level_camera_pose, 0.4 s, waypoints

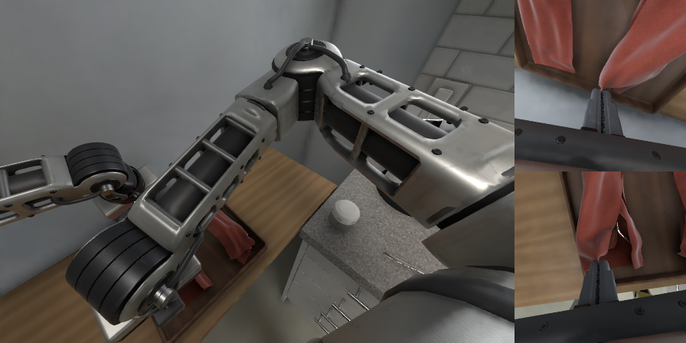R -154 372 82, -22 97 12, 70 7 71, 2. L -264 389 275, -14 93 35, -69 16 -71, 2. Base. Head -22 45. Camera 449, 0 71 71, 100 0 0
R461593270478597512570507571002 L434597319486593535431516429002 B500500500 E500500

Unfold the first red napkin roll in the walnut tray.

R461593270478597512570507571000 L434595318489592538431520430002
